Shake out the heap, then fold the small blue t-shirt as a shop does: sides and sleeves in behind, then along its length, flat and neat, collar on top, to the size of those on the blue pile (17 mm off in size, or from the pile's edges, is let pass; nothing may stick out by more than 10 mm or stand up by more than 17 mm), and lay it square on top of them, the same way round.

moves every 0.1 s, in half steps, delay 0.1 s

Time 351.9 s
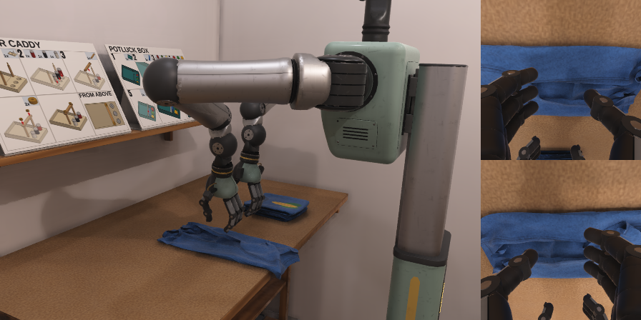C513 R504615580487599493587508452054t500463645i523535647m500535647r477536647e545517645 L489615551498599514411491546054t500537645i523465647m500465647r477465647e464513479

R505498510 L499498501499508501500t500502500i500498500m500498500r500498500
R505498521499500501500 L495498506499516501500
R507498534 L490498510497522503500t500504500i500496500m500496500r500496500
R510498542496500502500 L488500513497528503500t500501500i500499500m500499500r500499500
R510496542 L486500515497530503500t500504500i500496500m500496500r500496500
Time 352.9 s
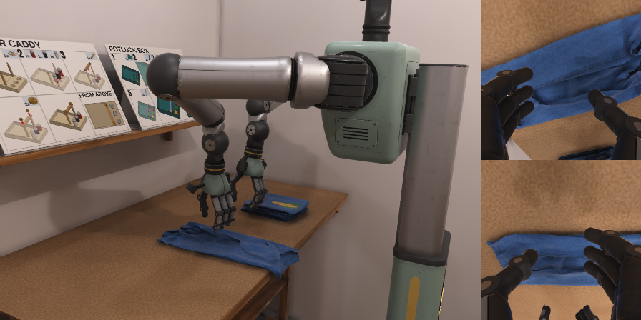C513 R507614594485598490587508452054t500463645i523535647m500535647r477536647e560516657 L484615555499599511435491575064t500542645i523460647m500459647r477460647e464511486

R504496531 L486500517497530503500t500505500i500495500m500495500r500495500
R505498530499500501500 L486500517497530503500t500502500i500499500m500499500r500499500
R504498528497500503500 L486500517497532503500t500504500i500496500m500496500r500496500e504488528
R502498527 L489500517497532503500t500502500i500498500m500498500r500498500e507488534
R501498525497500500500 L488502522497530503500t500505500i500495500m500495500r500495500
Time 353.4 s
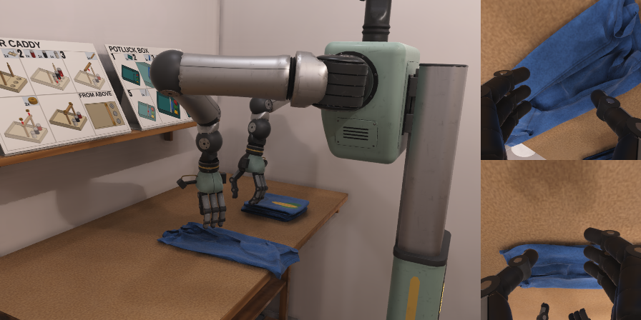C513 R508613604483598487587508452054t500463645i523535647m500535647r477536647e569516662 L479616561500600507462493592072t500546645i523456647m500456647r477456647e465509492

R499500524497500500500 L487504523497530503500t500502500i500498500m500499500r500498500
R497498524e511492505 L482504527499530501500t500504500i500496500m500496500r500496500
R498498526499500501500 L483506530499530501500t500502500i500499500m500499500r500499500
R497496524 L484508532499530501500t500505500i500496500m500495500r500495500
R498500523 L486512533497532500500t500501500i500499500m500499500r500499500
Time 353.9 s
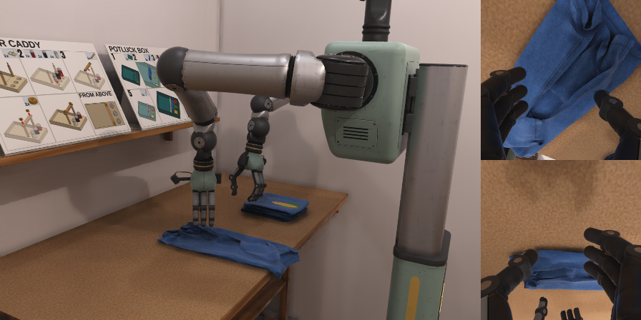C513 R507613612482597484587508452054t500463645i523535647m500535647r477536647e574515664 L474617568500600505490495599080t500550645i523452647m500452647r477452647e467507501

R496498521499500501500 L485516530497532500500t500504500i500496500m500496500r500496500
R496500519 L487518529499532501500t500501500i500499500m500499500r500499500
R498500514 L487520526499532501500t500505500i500495500m500496500r500496500
R499498510499500501500 L488520519499530501500t500502500i500499500m500499500r500499500
R499498507 L493524513499528501500t500505500i500496500m500496500r500496500
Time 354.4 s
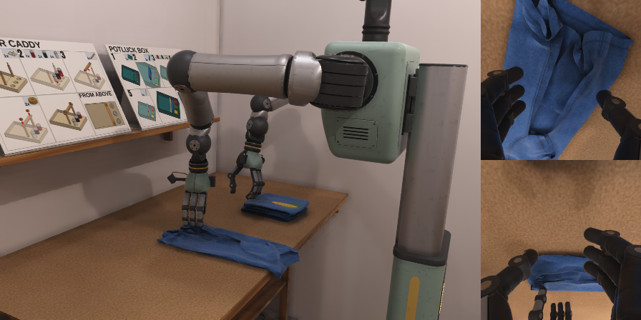C513 R506614617482597483587508452054t500463645i523535647m500535647r477536647e577515665 L470622576500600503518497598086t500553645i523449647m500449647r477448647e471509513

R500498503 L500528506499524501500t500507500i500494500m500493500r500493500
L501534501499514501500t500510500i500490500m500490500r500490500
L500538497
L501534496m500495499
L500526494
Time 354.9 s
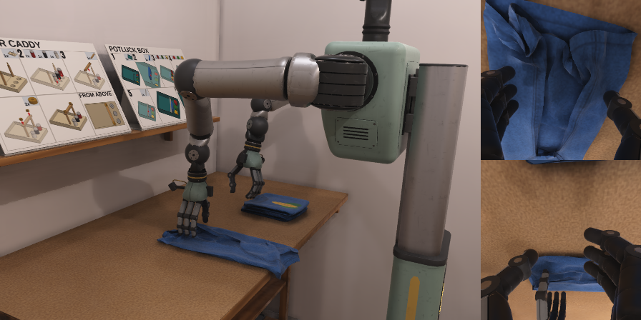C513 R506614619481597483587508451054t500463645i523535647m500535647r477536647e578515666 L469631579500600500537499593106t500563645i523438647m500438647r477438647e474514519

L500514497
R501498499
hold
hold
hold
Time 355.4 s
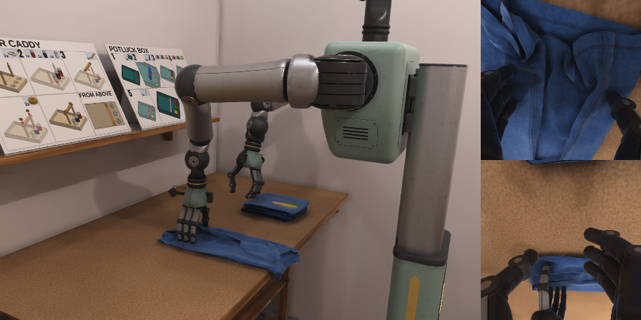C513 R506614619481597483587508451054t500463645i523535647m500535647r477536647e578515666 L469635579500600501537499593111t500565645i523437647m500436646r477437647e474517519

hold
R501498496 L501500496
R500498494 L500500494
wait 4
L501502499
L501504499499500501500
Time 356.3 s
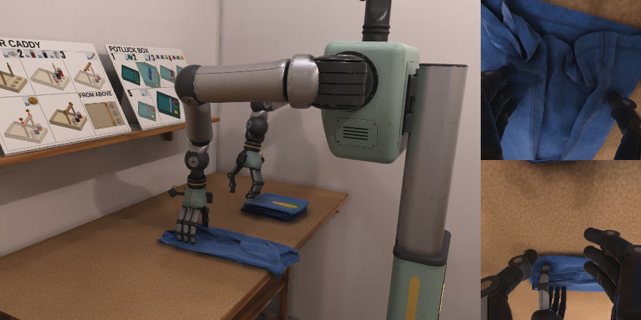C513 R505614619481597483587508451054t500463645i523535647m500535647r477536647e578515666 L469635579500600501537499593111t500565645i523437647m500436646r477437647e474517519

L503506497
hold
L500502497
L500502497
hold
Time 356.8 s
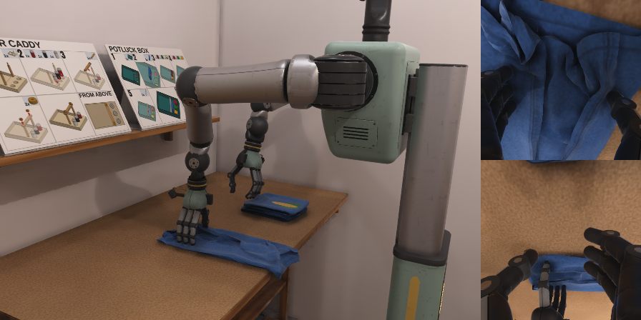C513 R505614619481597483587508451054t500463645i523535647m500535647r477536647e578515666 L469637579499600500537500593111t500565645i523437647m500436646r477437647e474518520

L503502497i500499499r500499499
hold
hold
L500500497
Lm500501501
L501500496500500500500
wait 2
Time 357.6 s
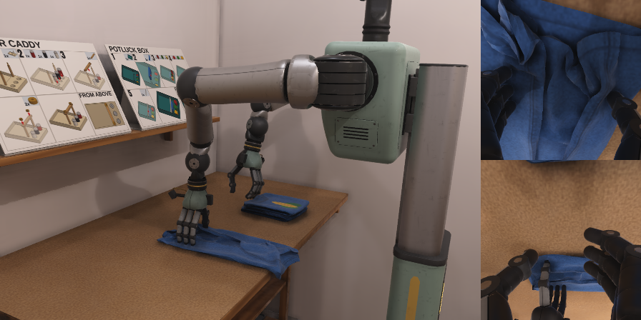C513 R505614619481597483587508451054t500463645i523535647m500535647r477536647e578515666 L469637579499600499537501593111t500565645i523436646m500436647r477437646e475518520

Lt500498500i500502501m500501500r500502501
Lt500497501r500503501
Lt500492501i500505501m500503500r500505501
Lt500487502i500508501m500506501r500507501
Lt500486501i500508501m500506501r500508501
L501502499t500489501i500507501m500506501r500507501
L501502499t500491501i500506501m500506501r500506501
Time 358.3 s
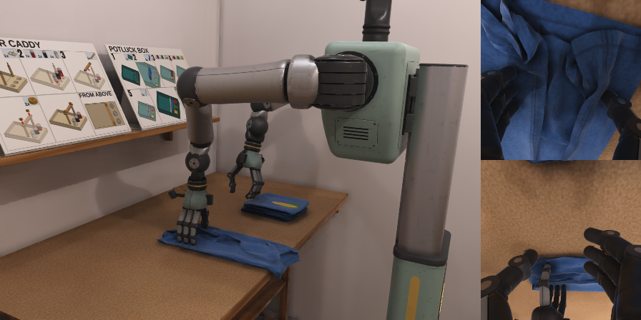C513 R505613619481597483587508451054t500463645i523535647m500535647r477536647e578515666 L469637579499600499537501593099t500556646i523442647m500440647r477442647e475518520

Lt500493500i500506500r500506500
L501502499t500493500i500506500m500506500r500506500
L501500499t500493499i500506500m500506500r500506500
Lt500493499i500506500m500507500r500506500
Lt500493499i500506500m500506500r500506500
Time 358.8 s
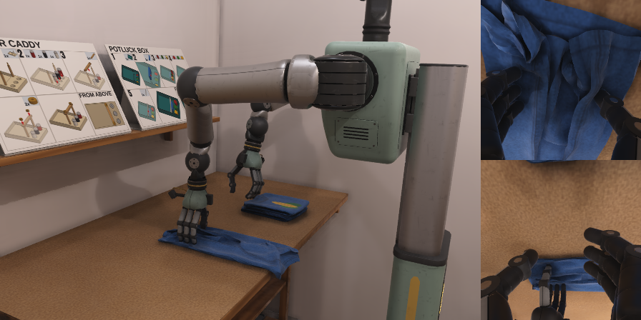C513 R505614619481597483587508451054t500463645i523535647m500535647r477536647e578515666 L469637579499600499537501593085t500548647i523447647m500445647r477447647e475518521

Lt500494499i500506500m500506500r500507500
Lt500495499i500506500m500506500r500506500
Li500506500m500506500r500506500
hold
Lt500496499i500507499m500507499r500507499
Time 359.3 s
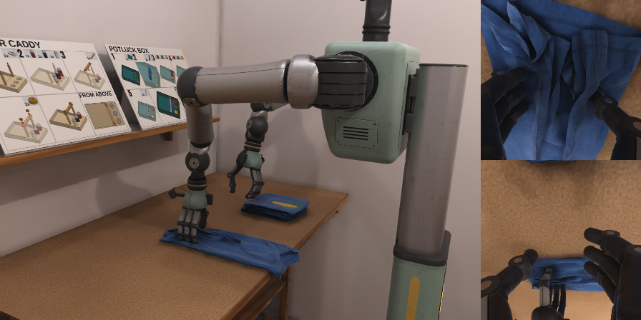C513 R505613619481597483587508451054t500463645i523535647m500535647r477536647e578515666 L469637579499600499537501593071t500541645i523454647m500452647r477454647e475518521

Lt500498499
Lt500499500r500505500
Lt500502500i500501500m500502500r500501500
L501500499t500506500i500498500m500499500r500498500
Lt500508500i500496500m500498500r500496500
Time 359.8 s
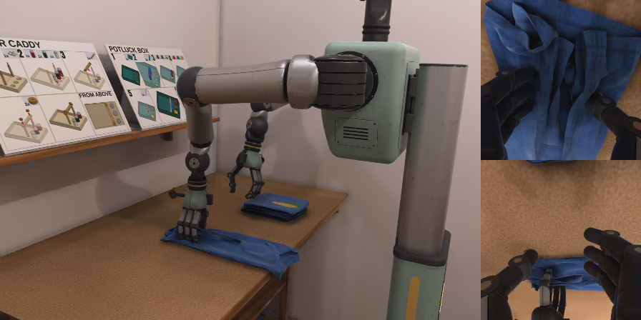C513 R505613619481597483587508451054t500463645i523535647m500535647r477536647e578515666 L469637579499600499537501593065t500540645i523459646m500457646r477458646e475518521

Li500496500
Li500496500m500498500r500496500
Li500496501m500499501
Lm500499501
L501502496t500499500i500500501m500502500r500500501
Lt500496500i500503500r500502500
Lt500491500i500505500m500504500r500505500
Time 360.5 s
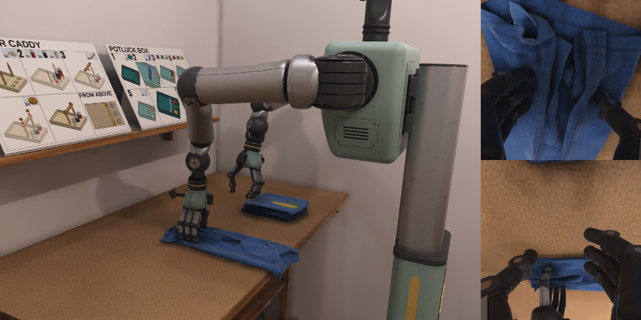C513 R505613619481597483587508451054t500463645i523535647m500535647r477536647e578515666 L469637579499600499537501593074t500547645i523455647m500455647r477455646e475518521

L501500496t500488500i500506500m500505500r500506500
Lt500491500m500505500
Lt500495500i500505500m500505500r500505500
Li500505500m500505500r500505500
hold
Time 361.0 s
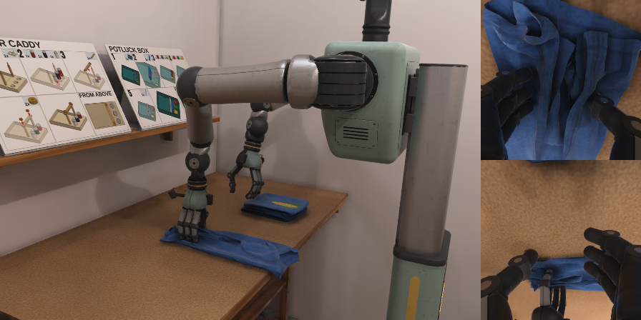C513 R505614618481597483587508452054t500463645i523535647m500535647r477536647e578515666 L469637579499600499537501593060t500537645i523459647m500459646r477459646e475518520

Li500504500r500504500
Lm500503500
hold
Lt500501500
hold
hold
hold
hold
hold
hold
hold
hold
hold
hold
hold
hold
hold
hold
Lm500501500
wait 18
Lt500501500i500501500r500501500
Lt500505500i500498500m500497500r500497500
Lt500509500i500494500m500494500r500494500
Lt500509500i500493500m500493500r500493500
L501502499i500494500m500494500r500493500
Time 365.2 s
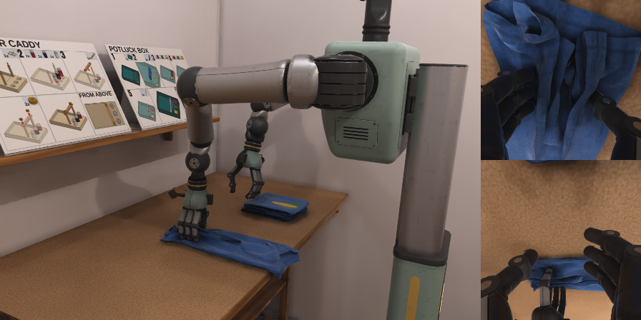C513 R505614619481597483587508451054t500463645i523535647m500535647r477536647e578515666 L469637579499600499537501593065t500542645i523459647m500459647r477460646e475518520

Li500494500m500495500r500494500
Lm500495500r500495500
Lt500500501i500497500m500497500r500497500
Lt500502500i500495500m500495500r500496500
Lt500501500i500496500m500497500r500498500
Lt500503500i500493500m500495500r500495500
L500500494t500503500m500495500
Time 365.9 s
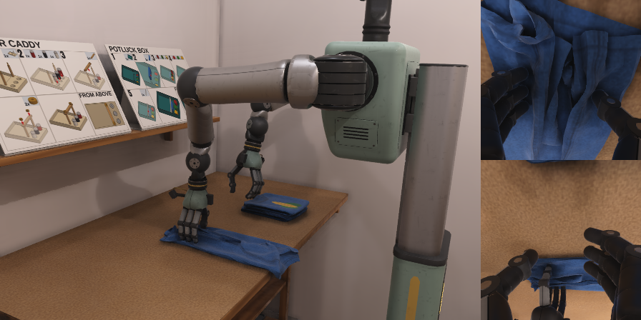C513 R505614619481597483587508451054t500463645i523535647m500535647r477536647e578515666 L469637579499600499537501593076t500547645i523454647m500453646r477453646e475518521

Lr500496500
hold
Lt500503500i500496499m500497500r500497500
Lt500502500
Lm500498500
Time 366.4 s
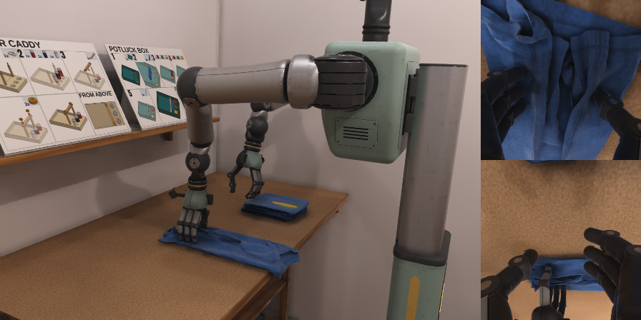C513 R505614619481597483587508451054t500463645i523535647m500535647r477536647e578515666 L469637579499600499537501593084t500550645i523448646m500449646r477449646e475518520

Li500499500m500499500
Lm500500501
Li500501501m500501500r500500501
L500502497t500498500i500503501r500501500
Lt500494500i500505501m500503500r500504500
Lt500489500i500507500m500506500r500506500
Lt500489499i500507500r500506500
Lt500494500
Lt500499500
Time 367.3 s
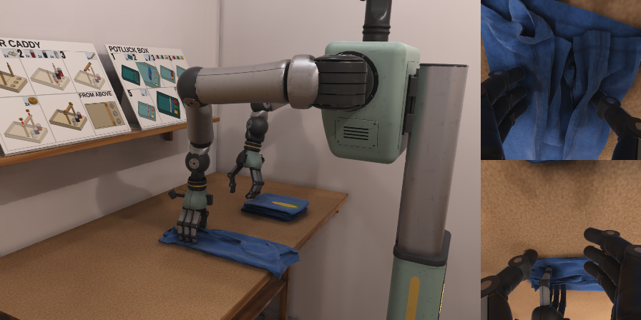C513 R505613619481597483587508451054t500463645i523535647m500535647r477536647e578515666 L469637579499600499537502593073t500543645i523451646m500452646r477452646e475518521

Lt500498500i500506500m500505500r500506500
L503492500t500499500i500505500r500505500
L503480500
L501468499i500503500m500503500r500503500
L503458497m500502500r500503500
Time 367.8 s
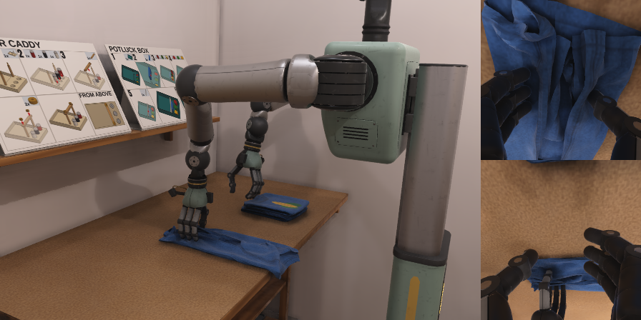C513 R505614619481597483587508451054t500463645i523535647m500535647r477536647e578515666 L469635579499600499537501593066t500541645i523457646m500456646r477457646e474517520

L501458496501494499500t500501500m500501500r500501500
L498468493503482497500i500501500m500501500r500501500
L494476489503474497500t500505500i500498500m500498500r500497500
L488480481503470497500t500502500i500501500m500501500r500501500
L485482475503470497500t500504500i500498500m500498500r500497500
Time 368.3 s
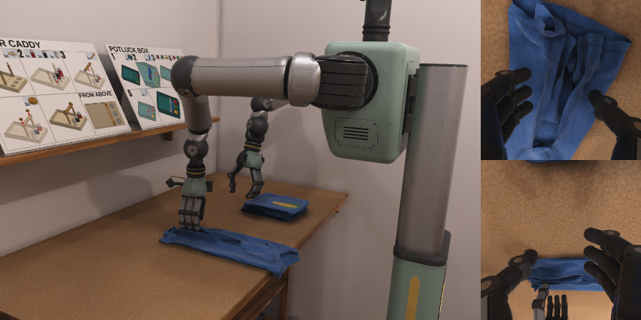C513 R505613619481597483587508451054t500463645i523535647m500535647r477536647e578515666 L468626577501600501524499597067t500543645i523458646m500457646r477458646e472512515

L483482468504468496500t500501500i500500501m500501500r500500501
L482484467504468496500i500499500m500500501r500499500
L478486465503468497500m500501500
L478488465503470497500t500499500i500501500
L479488467504470496500t500495500i500503500m500503500r500502500
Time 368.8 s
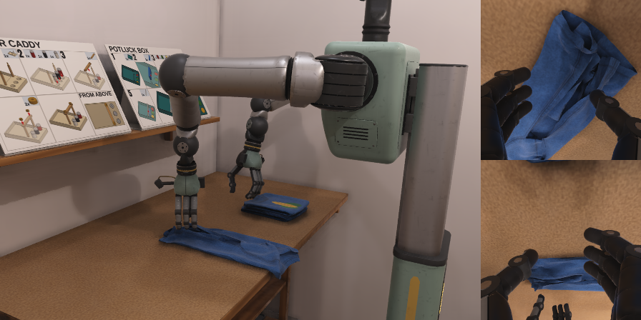C513 R505613618481597483587508451054t500463645i523535647m500535647r477536647e578515666 L463621569503600505493495600068t500544645i523457647m500458647r477457647e467511503

L481490468504468496500t500498500i500502500m500501500
L482490472503468497500i500501500r500501500
L487490476503468497500t500495500i500503500m500503500r500503500
L490492482503468497500t500498500i500502500m500502500r500502500
L490492488501468496500t500497500i500505500m500504500r500505500
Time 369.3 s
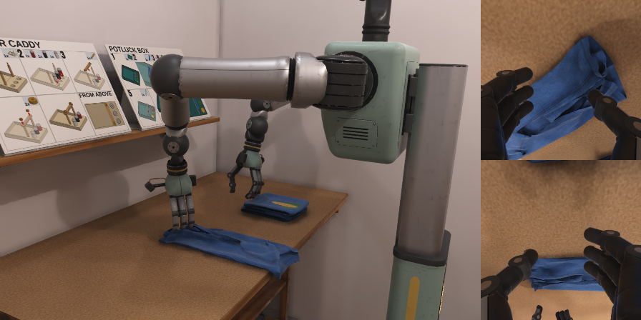C513 R505613618481597483587508451054t500463645i523535647m500535647r477536647e578515666 L458619562504599509464493593062t500540645i523460647m500460647r477459647e465511492

L490492490501470496500t500497500i500502500m500502500r500502500
L490494490501470496500t500493499i500503500m500504500r500504500
L491494489500468494500t500497500i500502500
L493494490501468493500i500501500m500501500r500501500
L493492493503468494500t500496500i500504500m500503500r500503500
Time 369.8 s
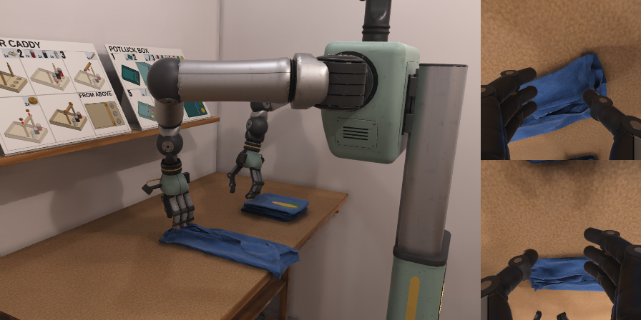C513 R505613618481597483587508451054t500463645i523535647m500535647r477536647e578515666 L455618560506599511437495578053t500535645i523464647m500464647r477464647e464513486

L494494492501468496500t500498500i500502500m500502500r500502500
L496496493500470494500t500499500i500501500m500501500r500501500
L496496496500470494500t500496500i500502500m500503500r500503500e501504496
L497496497501472496500t500499500m500502500r500502500
L500496497500476497500i500501500m500501500r500501500
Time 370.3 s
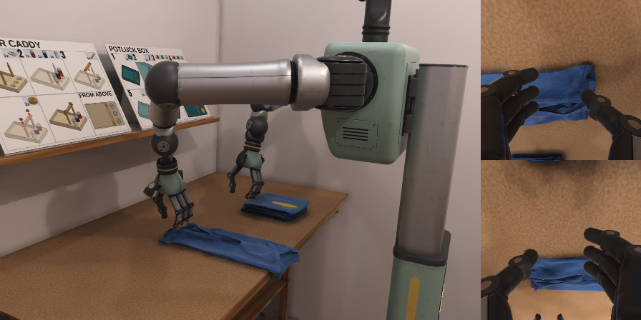C513 R505614618481597483587508451054t500463645i523535647m500535647r477536647e578515666 L453617558507599514419498558049t500533645i523466647m500466647r477465647e464515482

L500498497500482497500t500495499i500503499m500503499r500503499
Lt500499500i500502500m500502500r500502500
Lt500498500
L501498499500500500500t500502500i500501500r500501500
Li500501500r500501500
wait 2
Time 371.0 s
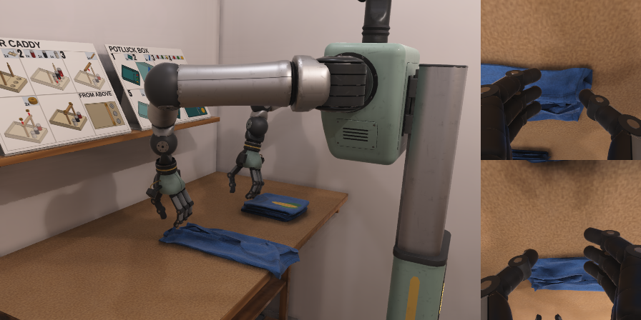C513 R505613618481597483587508451054t500463645i523535647m500535647r477536647e578515666 L453616558507599515412499547045t500532645i523469647m500469647r477469646e464516481

L503498500
hold
hold
hold
R495498490499506499500t500498500i500501500m500501500r500501500 L498498490
R490496482500514497500 L495498482
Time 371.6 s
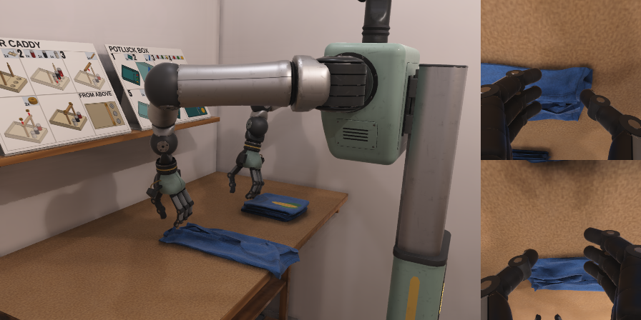C513 R505614618481597483587508451054t500463645i523535647m500535647r477536647e578515666 L453616558507599515412499547045t500532645i523469647m500469647r477469646e464516481

R481498474501524493500t500497500i500503500m500503500r500503500 L492496473501498499500
R476500470501528493500t500499500i500502500m500502500r500501500 L490494466
R473502467501530493500t500496500i500504500m500504500r500504500 L490492466503500500500
R472502468500532492500t500498500i500502500m500501500r500501500e444502472 L492492468
R472502468500530492500t500495500i500504500m500504500r500504500 L491492469
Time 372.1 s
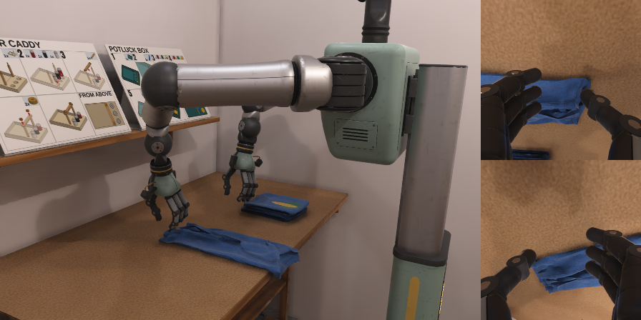C513 R499614611484598487573503431060t500460645i523538647m500538647r477538647e568517661 L450615551508598516411499546045t500532645i523469647m500469647r477469646e464515474

R472502471501530493500t500498500i500501500m500501500r500501500 L492494471501500499500
R475502471501530493500t500496500i500504500m500505500r500505500 L493496472
R474500470500530492500t500499500i500502500m500502500r500502500 L492496473
R475502471500530492500t500496500i500505500m500505500r500505500 L492496476
R475504471501532493500t500498500i500502500m500501500r500501500 L492496479501500499500
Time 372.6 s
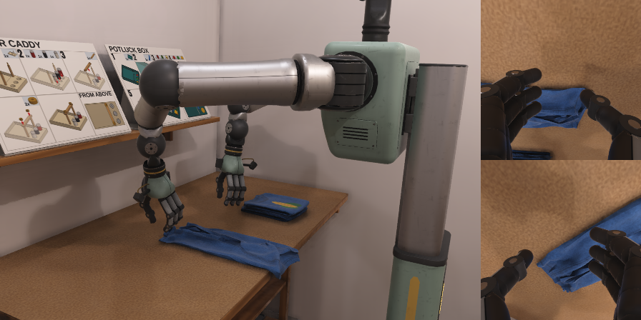C513 R491615603489599491550498414067t500457645i523542647m500542647r477542647e555518653 L447614543508598517411499546045t500532645i523469647m500469647r477469646e465514467

R475504471501532493500t500495500i500504500m500504500r500504500 L494496480
R476506472500530492500t500498500i500501500m500501500r500501500 L495498482
R476506472501530493500t500495500i500504500m500505500r500505500 L495498485
R472504471501530496500t500498500i500502500m500502500r500502500 L495498487
R471504467503532497500t500496500i500504500m500504500r500504500 L495496487
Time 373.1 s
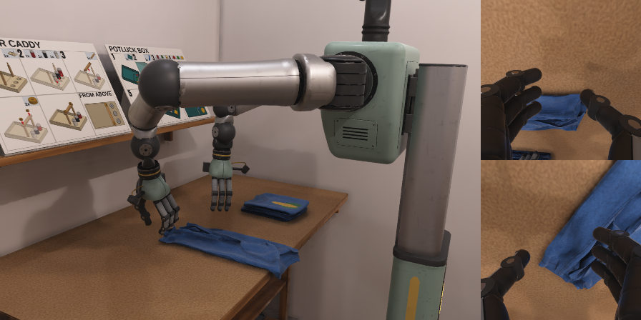C513 R484617595494600494523496403076t500452645i523546647m500546647r477546647e544521643 L445614539509598518411500546045t500532645i523469647m500469647r477469646e465514463

R472508466503532497500t500498500i500502500m500501500r500501500 L497498486
R473508464503532497500t500496500i500503500m500503500r500503500e464508450 L495498487
R473508464500530497500t500498500i500501500m500501500r500501500e466500452 L497498489
R473508467500530497500t500497500i500503500m500503500r500503500e469502451 L497498489
R476510470503532497500t500499500i500501500m500502500r500501500e470510447 L498500490
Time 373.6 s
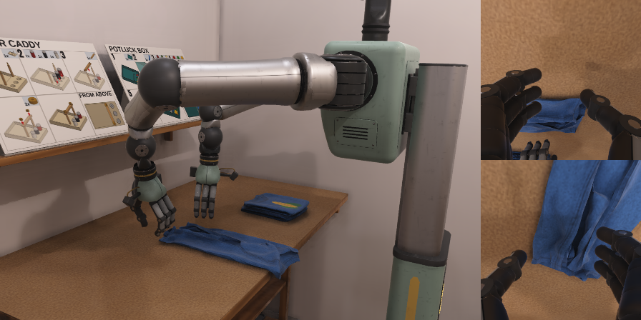C513 R475619586496600497493497400082t500449645i523549647m500549647r477549647e534523631 L443614535509598518411500546045t500532645i523469647m500469647r477469646e466513461

R478512471503532497500t500498500i500503500m500503500r500503500e473506447 L498498493
R481514474501530499500i500501500m500501500r500501500e476500453 L500498494
R485514481501530499500t500497500i500502500m500502500r500503500e477504457 L500496494
R490514485501530496500t500498500r500502500 L501496496
R495520490500526497500t500498500i500502500m500502500
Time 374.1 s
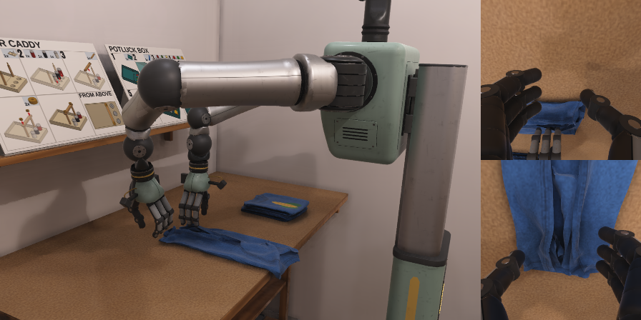C513 R469623579499600500464500407087t500447645i523551647m500552647r477552647e527524618 L442614533509598518411500546045t500532645i523469647m500469647r477469646e466513459

R500526497500518500500
R503538503500510500500
R504546504
R503540503
R503528500
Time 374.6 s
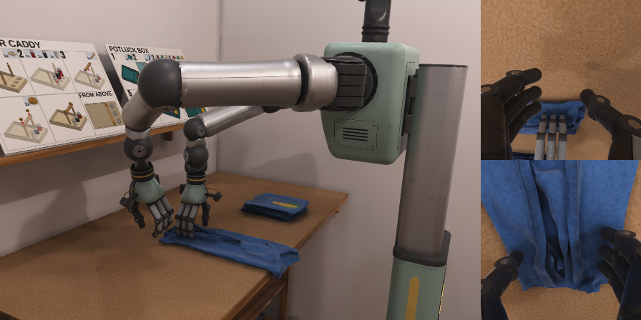C513 R469632578501600500453500412089t500446645i523553647m500553647r477553647e526530613 L442614533509598518411500546045t500532645i523469647m500469647r477469646e466513459

R503514500
L503498500
hold
hold
hold
hold
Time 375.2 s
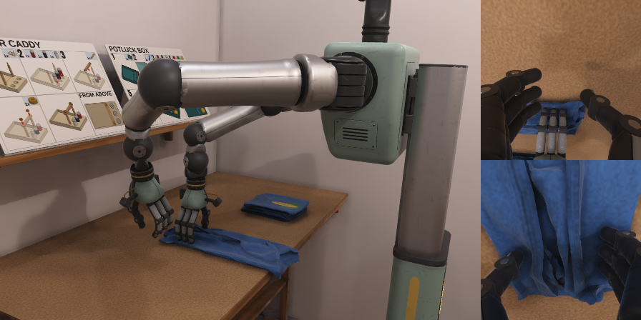C513 R469636578500600500453500412090t500446645i523553647m500553647r477553647e526533611 L442614533509598518411500546045t500532645i523469647m500469647r477469646e466513459

R504498504
L503498503
R504498504
hold
hold
hold
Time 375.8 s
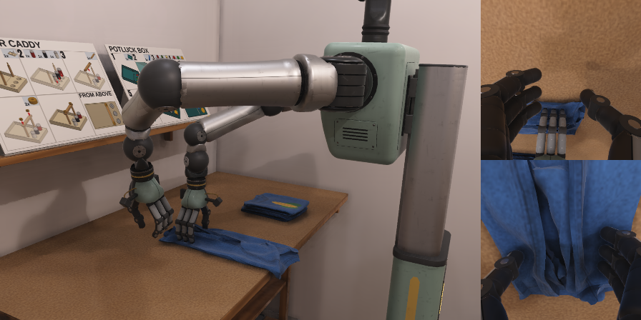C513 R469636579500600500453500412090t500446645i523553647m500553647r477553647e527533612 L442614533509598518411500546045t500532645i523469647m500469647r477469646e466513459

hold
R503500500
hold
R504502501
R504502501
hold
Rr500500499
hold
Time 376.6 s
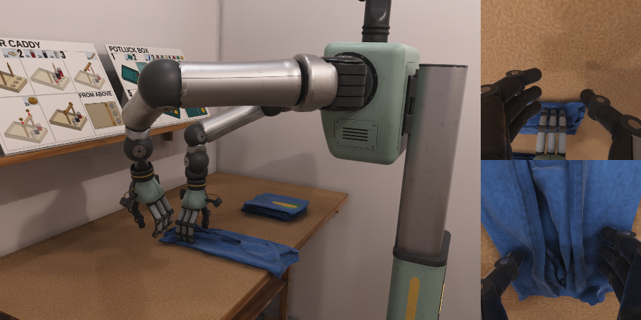C513 R469636578500600500453500412090t500446645i523553647m500553647r477553647e527533612 L442614533509598518411500546045t500532645i523469647m500469647r477469646e466513459

Rm500500499
R504502501
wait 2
Rt500498499i500501499m500501500r500501500
Rt500498500
R504500504i500502500m500501501r500502501
Rt500498500i500503500m500502501r500503501
R506500503t500499500i500501501m500501501r500501501
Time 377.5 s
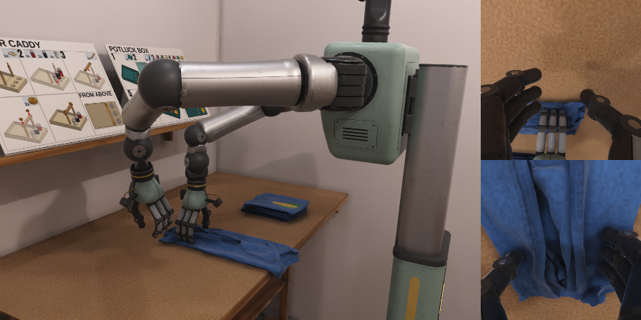C513 R469637579500600499453499412093t500444645i523554646m500555646r477555646e527533612 L442614533509598518411500546045t500532645i523469647m500469647r477469646e466513459

R506500503t500498500i500503500m500502500r500503500
Rr500502500
R504500504t500497500i500503500m500503500r500503500
Rt500498500
R506500503t500497500i500503500m500503500r500503500
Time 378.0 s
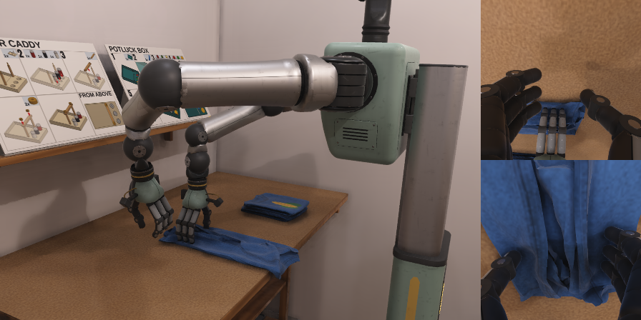C513 R469637580500600499453499412098t500442645i523558646m500558647r477558647e527533613 L442614533509598518411500546045t500532645i523469647m500469647r477469646e466513459

R506500503r500503500
Rt500497500i500503500m500503500r500503500
R504500501i500503500r500503499
R504500504t500498499i500503500m500503500r500503499
hold
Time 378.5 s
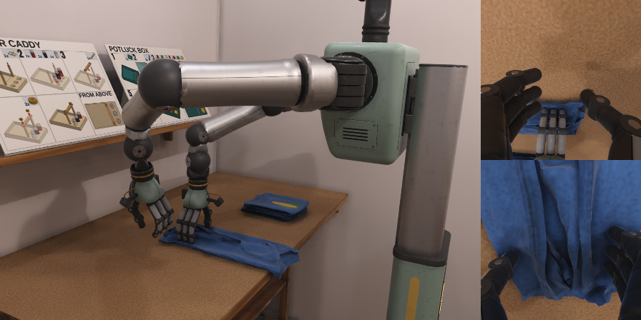C513 R470637580500600500453500412105t500439645i523561646m500561647r477561647e527533614 L442614533509598518411500546045t500532645i523469647m500469647r477469646e466513459

R504500501t500499500r500502500
Rt500499500
Rm500500501
Rm500499500r500500501
Ri500500501r500499500
Rt500501500m500501499
Rt500504501i500497500m500499500r500497500
Rt500508501i500495500m500497501r500496501
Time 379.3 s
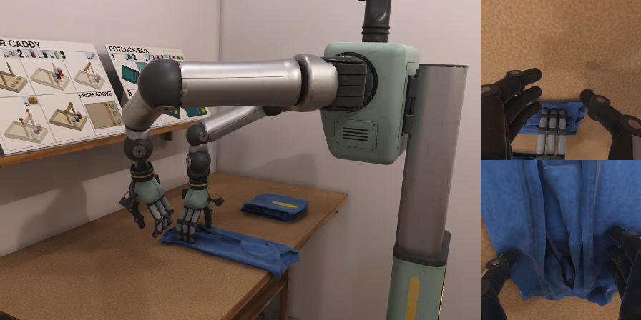C513 R470637581500600499453499412108t500437645i523563647m500563647r477563646e528533615 L442614533509598518411500546045t500532645i523469647m500469647r477469646e466513459

Rt500509501i500495500m500496501r500495501
hold
Rt500502501
Rt500499500i500498500m500499500r500498500
Rt500497500i500499500r500499500
R504492501
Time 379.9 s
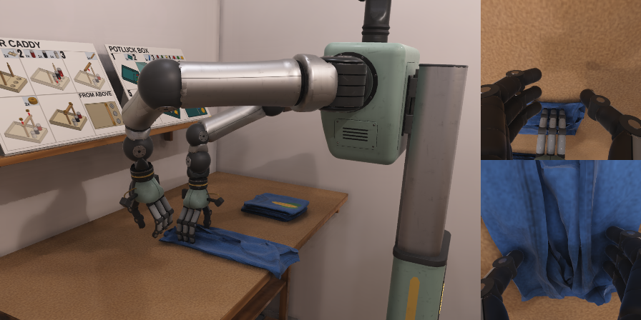C513 R470637580500600499453499412098t500445646i523559647m500561647r477560647e528533615 L442614533509598518411500546045t500532645i523469647m500469647r477469646e466513459

R504484501t500498499
R504476501t500498499
R503470500t500494499i500502500m500501500r500502500
R503498500
hold
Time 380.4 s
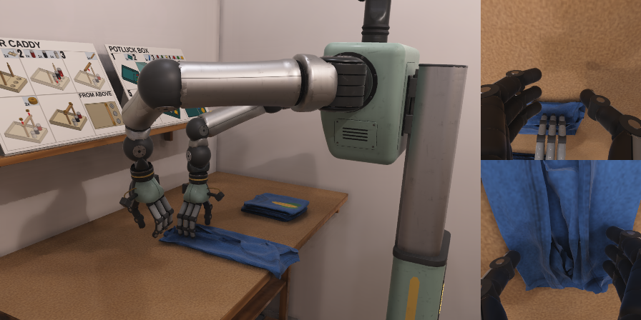C513 R470632581500600500453500412103t500440645i523560647m500561647r477560647e528531616 L442614533509598518411500546045t500532645i523469647m500469647r477469646e466513459

hold
hold
hold
R506500505t500502500i500499500
R509500508t500506500i500496500m500497500r500496500
R507500510t500509500i500493500m500493500r500493500
